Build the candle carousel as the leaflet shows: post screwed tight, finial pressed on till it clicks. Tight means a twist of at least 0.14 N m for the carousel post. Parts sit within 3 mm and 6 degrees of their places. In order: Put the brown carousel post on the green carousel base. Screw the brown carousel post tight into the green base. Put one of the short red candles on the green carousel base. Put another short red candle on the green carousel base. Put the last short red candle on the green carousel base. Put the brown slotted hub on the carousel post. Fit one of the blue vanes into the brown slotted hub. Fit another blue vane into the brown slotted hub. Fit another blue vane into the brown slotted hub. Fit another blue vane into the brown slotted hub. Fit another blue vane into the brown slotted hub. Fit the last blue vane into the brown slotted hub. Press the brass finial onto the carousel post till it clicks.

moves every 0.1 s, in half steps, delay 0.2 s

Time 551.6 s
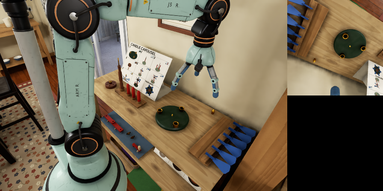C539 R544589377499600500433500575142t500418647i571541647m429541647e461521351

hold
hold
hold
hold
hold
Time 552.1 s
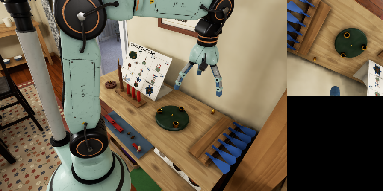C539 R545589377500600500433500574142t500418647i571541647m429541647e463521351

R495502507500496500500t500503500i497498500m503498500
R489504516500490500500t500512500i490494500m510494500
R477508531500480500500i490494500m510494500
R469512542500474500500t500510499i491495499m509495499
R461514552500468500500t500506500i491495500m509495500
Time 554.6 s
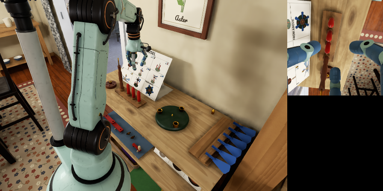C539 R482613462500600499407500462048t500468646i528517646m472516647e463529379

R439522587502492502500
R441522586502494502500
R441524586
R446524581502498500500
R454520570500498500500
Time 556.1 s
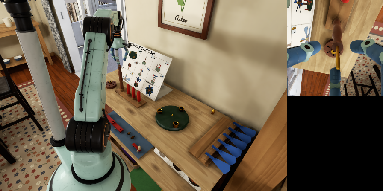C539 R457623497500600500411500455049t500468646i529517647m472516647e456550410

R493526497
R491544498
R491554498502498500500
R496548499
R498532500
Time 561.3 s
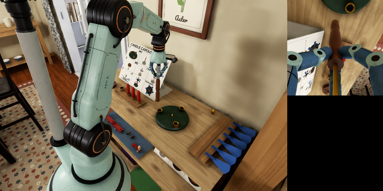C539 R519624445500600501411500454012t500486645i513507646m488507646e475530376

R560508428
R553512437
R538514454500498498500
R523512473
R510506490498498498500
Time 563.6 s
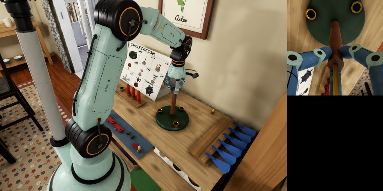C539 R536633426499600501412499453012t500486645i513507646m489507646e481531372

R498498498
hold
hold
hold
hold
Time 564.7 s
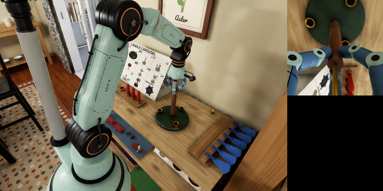C539 R536633426499600501400499502012t500486645i513507646m489507646e481531372

R498498498498606502500
R496498499498606502500
R496498499500606500500
R496498499500606502500
R496498499500606502500
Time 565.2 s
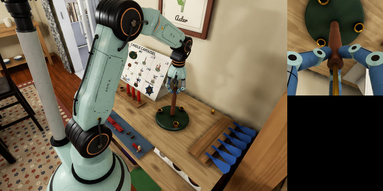C539 R536633426499600501447499585012t500486645i513507646m489507646e481531372

R496498499498604502500
R496498499498606502500
R496498501500606502500
R496498501500606502500
R496498501500608502500
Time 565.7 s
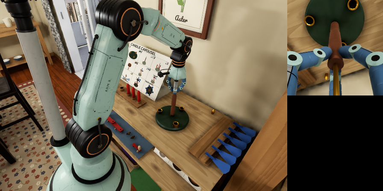C539 R536634426499600501541500591012t500486645i513507646m489507646e481531372

R496498501498606502500
R496498501498606502500
R496498501500606500500
R496498501500606500500
R496498501500606502500
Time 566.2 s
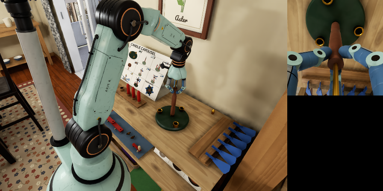C539 R536634426499600500599501514012t500486645i513507646m489508646e481531372

R498498502500608502500
R498498502500606502500
R498498500500606500500
R498498500500606500500t500523485i468484475
R498498500500604502500
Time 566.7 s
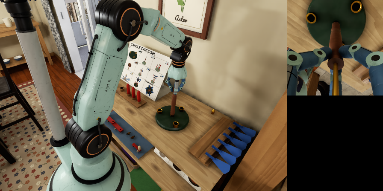C539 R536634426499600501566501425012t500486645i514507646m489508646e481531372

R500498500500604502500
R500498500498604502500
R498498500498602500500t500518490i474488483m524487483
R498498500498590500500t500506497i490495496m509495496
R500498498500570500500t500499500i501500500m499500500
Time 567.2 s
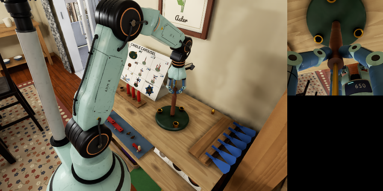C539 R536634426499600500475500403012t500486645i514507646m489508646e481531372

R500498498500536500500t500497500i502502500m497502500
R500500500500500500500t500497499i503503499m497502499
R500500500500454500500t500498499
R500500500502414500500
R500500500502398500500t500499501i501501501m497501501
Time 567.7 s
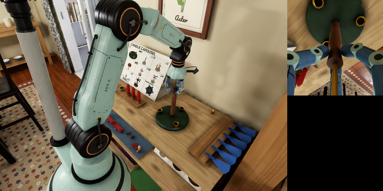C539 R536633426499600500459500409020t500481645i517509646m486510645e481531372

R500500500500396500500t500499501m496501501
R500500500500394498500t500498501
R500500500502396498500i500501500
R500500500502394500500
R500500500500396500500m499500500
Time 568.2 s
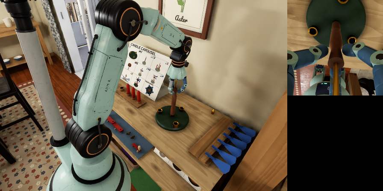C539 R536633426499600501553501415025t500479646i518510647m482511646e481531372

R500500500500396500500
R500500500500394500500
R500500500502396500500
R500500500502396500500
R500500500502394498500
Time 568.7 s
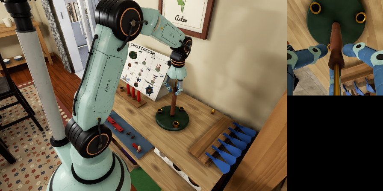C539 R536633426498600501600502497026t500479646i518511647m481511646e481531372

R500500500500394498500
R500500500500394498500
R500500500500396500500
R500500500500396500500
R500500500502394500500
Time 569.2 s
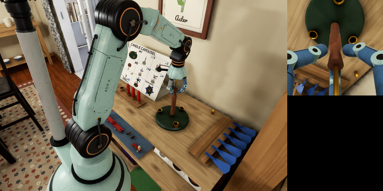C539 R536633426499600500557500582026t500479646i518511647m481511646e481531372

R500500500502396500500
R500500500500394498500
R500500500500396498500
R500500500502394500500
R500500500502396500500
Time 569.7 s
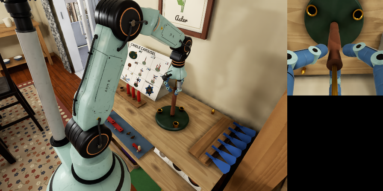C539 R536633426499600500462499592026t500479646i518511647m481511646e481531372

R500500500500396498500
R500500500500396498500
R500500500502394498500
R500500500502396500500
R500500500500396500500t500504500i496497500m504498500
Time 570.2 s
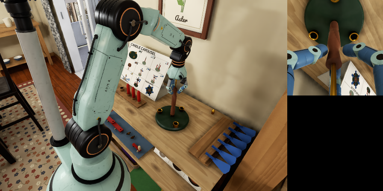C539 R536633426499600501402499519026t500479646i518511647m481511646e481531372

R500500500500410498500
R500500500502430498500t500504500i496497500m504498500
R500500500500462500500t500505500i495498500m504497500
R500500500500486500500t500499500i495498500m504497500
Ri499500500m504497500
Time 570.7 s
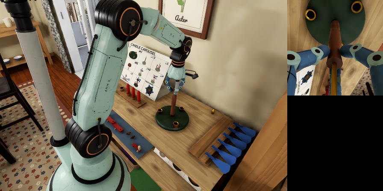C539 R536633426499600500414499450017t500483647i514508647m486508647e481531372

Rt500507497i493495496m506496497
R500500500500508500500t500518492i480488487m519490488
R500500500500546500500t500525486i470483477m528484478
R500500500500586502500t500520489i475486482m522487483
R500498500498602502500t500520489i474485481m523486482
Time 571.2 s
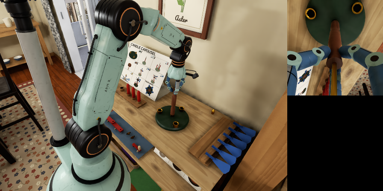C539 R536634426499600501408499461012t500485646i512507647m489507646e481531372

R500498500498606500500t500523487i472484478m526484479
R498498498498608500500t500525485i469482475m529483476
R498498498500606502500t500526484i468482473m530482474
R498498498500604502500
R498498498498606502500
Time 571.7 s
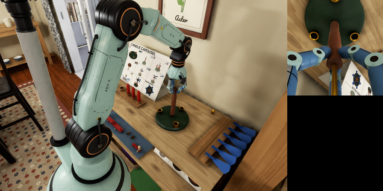C539 R536634427499600501417499556012t500485646i511507646m489507646e481531372

R498498498498606502500
R498498498500606500500
R498498498500606500500
R496498499500606502500
R496498499498606502500
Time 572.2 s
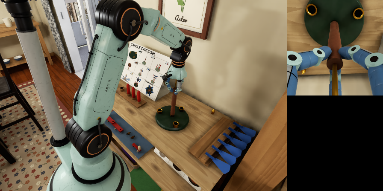C539 R536634426499600501501499600012t500485646i511508646m489507646e481531372

R496496499498606502500i469481474m530482475
R496496499500606502500
R496496499500608502500
R496496499500606502500
R496496501500606500500
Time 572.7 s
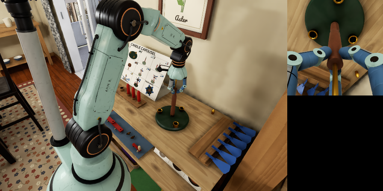C539 R536634426499600500585501553012t500486646i511508646m489507646e481531372

R496496501498608500500
R496496501500606502500
R496496501500604502500
R496496501500606502500
R496496501500606500500
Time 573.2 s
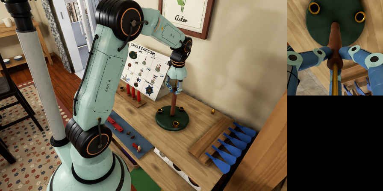C539 R536634426499600500591501458012t500486646i511508646m489507646e481531372

R496496501500608500500
R496496501500608502500
R498496500500604502500
R498496500498606502500
R498496500498604500500t500520489i475485482m524486482
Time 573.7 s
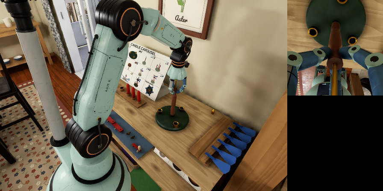C539 R536634426499600501514501401012t500485646i512508646m489507646e481531372

R498496500500590500500t500507497i491495495m509495495
R498496500500570500500t500499500i501501500m499500500
R498498500500536500500t500497500i502502500m497501500
R498498500500502500500t500496500i503503500m496502500
R500498500500454500500t500495500i505503500m494503500
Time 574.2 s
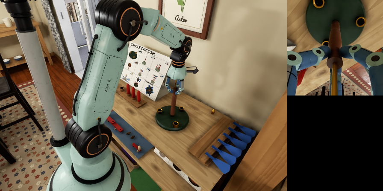C539 R536634426499600500446500416017t500483647i514509647m487508646e481531372

R500500500500414500500i504501499m495502500
R500502500502398500500t500499500
R500500500502396500500
R500500500500394498500
R500500500500394498500
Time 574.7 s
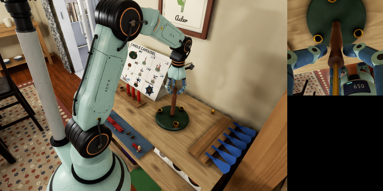C539 R536633426499600501516501401027t500479646i519511646m482511646e481531372

R500500500502396500500
R500500500502396500500
R500500500500396500500
R500500500500394500500
R500500500500394500500
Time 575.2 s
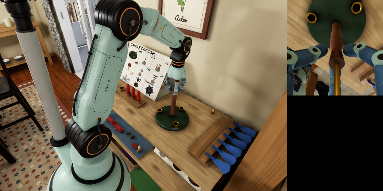C539 R536633426499600500591501459027t500479646i519511646m481511646e481531372

R500500500502394498500
R500500500502394498500
R500500500500396500500
R500500500500396500500
R502500500500394500500
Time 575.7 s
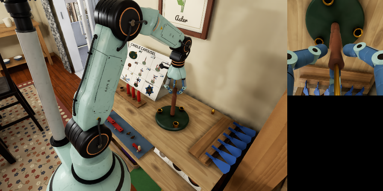C539 R536633426499600500584501554027t500479646i519511646m481511646e481531372

R500500500502394498500
R500500500502394498500
R500500500500394500500
R500500500500394500500
R500500500500394498500
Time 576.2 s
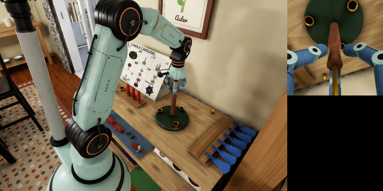C539 R536633426499600501501499600027t500479646i519511646m481511646e481531372

R500498500502394498500
R500500500502396500500
R500500500500394500500
R500500500500394498500
R500500500502394498500
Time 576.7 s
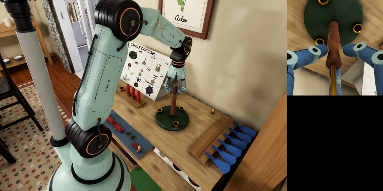C539 R536633426498600501417498555027t500479646i519511646m481511646e481531372

R500500500502394498500
R500500500500398500500t500505500i497498500m504498500
R500500500500412500500
R500500500500430500500t500505500i497498500
R500500500500460498500t500499500i497498500m504498500
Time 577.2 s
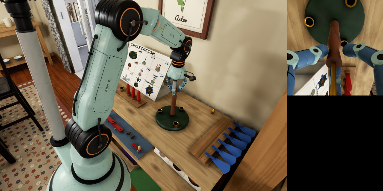C539 R536633426498600500406499465021t500482647i517510646m484510646e481531372

Rt500499500i497498501m504498501
R498500500502498500500i497498500m504498500
Ri496498500m505497500
Rt500502499i498499499m502498499
R500500500500508500500t500512495i486492492m514492492
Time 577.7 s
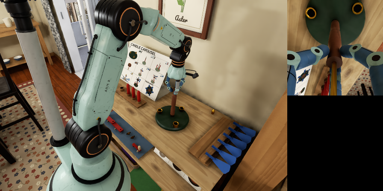C539 R536633426499600501414500449017t500481647i514508647m488507647e481531372

R500500500498544500500t500522489i475486482m525486481
R500500500498584502500t500527483i468482473m532482472
R500498500500602502500t500526484i468482474
R500498498500606500500m530481474
R500498498498604500500
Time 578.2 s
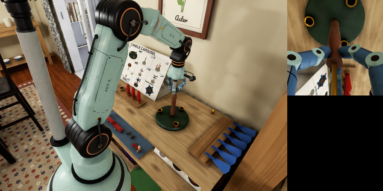C539 R536634427499600501400499499012t500484646i513507646m490507646e481531372

R500496498498604502500
R499496496498606502500
R497498496500608502500
R497496496500606500500
R497496496498606502500
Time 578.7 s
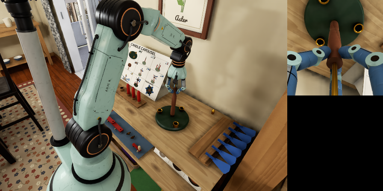C539 R536634427499600501445499583012t500484646i512507646m490507646e481531372

R495496497498604502500
R495496497498606502500
R495496497500606502500
R495496497500604502500
R494496499498606502500
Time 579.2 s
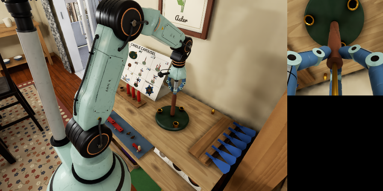C539 R536634426499600501540500592012t500485646i512507646m490507646e481531372

R494496499498608502500
R494496499500606502500
R494496499500606500500
R494496501498606502500t500524485m529479473
R494496501500606502500
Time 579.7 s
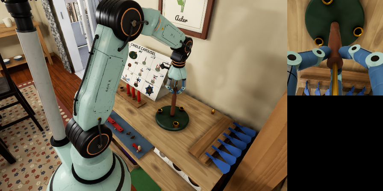C539 R536634426499600500599501516012t500485646i512507646m490508646e481531372

R494496501500606502500
R494496503500606500500
R496496503500606500500
R496496503500606502500
R496496503500604502500
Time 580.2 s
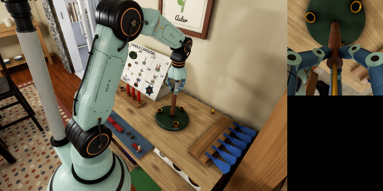C539 R536634426499600500567501426012t500485646i512507646m490507646e481531372

R496496503500606502500
R498496502500606500500
R498496502500604500500t500519490i475486483m523484482
R498496502500588500500t500507497i491495495m509494495
R500496502500570502500t500499500i501501500m499501500
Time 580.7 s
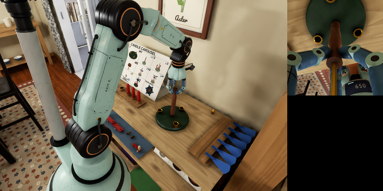C539 R536634426499600500475500403012t500484646i513507646m490507646e481531372

R500496502500536502500t500497500i502502500m497501500
R500498500500500500500t500496499i503502499m496502499
R500500500500452498500
R500500500500410498500t500500499
R500500500500392500500t500500501i502501501m496501501
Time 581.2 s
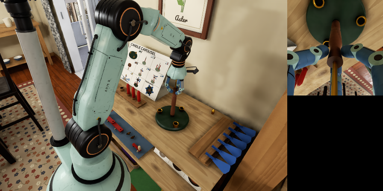C539 R536633426499600501459500409021t500480646i516509646m486510646e481531372

R500500500500392500500m496501501
R500500500502390500500t500499501
R500500500502390500500t500499500
R500500498502390498500t500499500m499500500
R500500500500392498500
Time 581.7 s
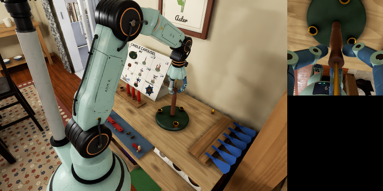C539 R536633426499600501558501418025t500479646i518510647m482511647e481531372

R500500500500390500500
R500500500500388500500
R500500500502390500500
R500500500502392500500
R500500500500390498500
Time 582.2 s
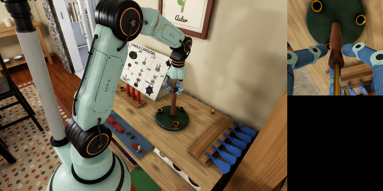C539 R536633426499600501600501507026t500479646i518510647m482511646e481531372

R500500500500392498500t500505500i496498500m504498500
R500500500500408500500
R500500500500430500500t500505500i495497500m504497500
R500500500500462500500t500505500i495497500m502499500
R500500500500486500500t500505500i495497500m500500499
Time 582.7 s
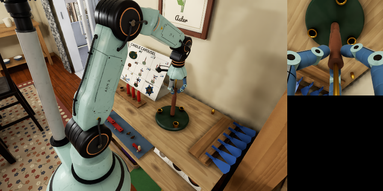C539 R536633426499600500557500582018t500484646i515508647m484509647e481531372

Rt500504498i493496497m507496497
Rt500513492i482489487m520489488
R500500500500508500500t500518489i476485482m527486483
R500500500500542500500i476487483m525487484
R500498500500580500500
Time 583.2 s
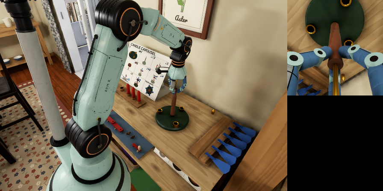C539 R536634426499600500554501584013t500487646i512507646m486507646e481531372

R500498500500596502500t500518489i474488482m525485483
R500498500500600502500t500521487i471486478m527483480
R500498500498600500500t500523486i469485475m530482477
R498498500498596500500t500524484i467484473m531481475
R498498498500576500500
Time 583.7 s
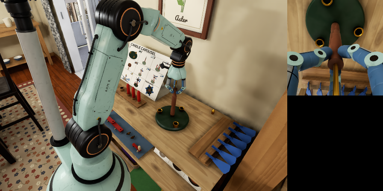C539 R536634426499600500599501515012t500487646i513506646m487508646e481531372

R500498498500552500500t500524485
R500498498500540500500
R500498498500538502500
R500498498500538502500
R498498498500540500500
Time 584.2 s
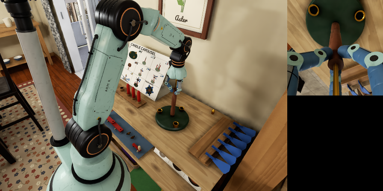C539 R536634427499600500593501464012t500487645i513506646m487508646e481531372

R498498498500538500500t500523485i466486473m529480476
R500498498500538500500
R500498498500538500500
R498498498500538500500i465488473m527478476
R498498498500540502500
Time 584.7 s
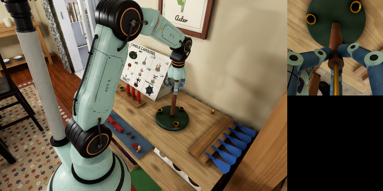C539 R536634426499600501574501433012t500487645i514504646m489510646e481531372

R500498500500538502500i463490473m525476477
R500498500498528500500
R500498498498518500500
R500498498500514500500i462492472m524475477
R500498498500514500500
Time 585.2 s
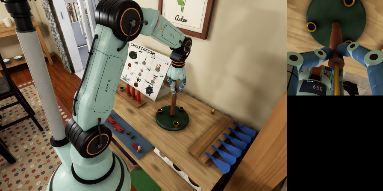C539 R536634426499600500552501415012t500487645i515503646m490510645e481531372

R500500498500500500500t501523485i461493472m523474477
hold
Rt501523485i461494472m523473476
hold
hold
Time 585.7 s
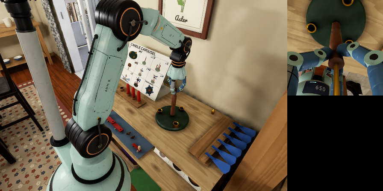C539 R536634426499600500551501414013t500486646i515503646m490510645e481531372

Rt501522486i461493472m524474477
Rt501511494i479495489m513489491
Rt500499500i500500501m500500501
Rt500498500i502501500m498501500
R500500500t500497500i503503500m496501500
Rt500490500i508508499m489504500
Rt500487500i508510499m489503500
Rt500492501i505507500m492502501
Ri501504501
hold
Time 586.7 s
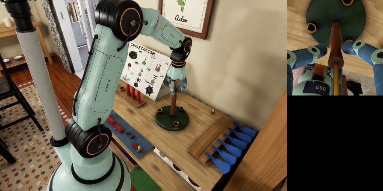C539 R536634426499600500550501413036t500474646i524511646m479514646e481531372

hold
Ri499500500
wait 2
R500492500
R500478500
R500454500
R500428500
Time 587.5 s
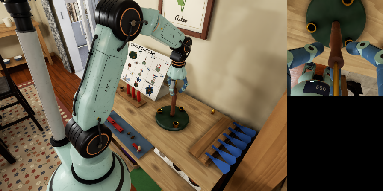C539 R536632426499600500550501413038t500473647i524514647m477514647e480531371

R498410500
R497400505500498500500t500501500i499499500m500499500
R478432524500494500500
R453490554500490500500
R434530570498490500500
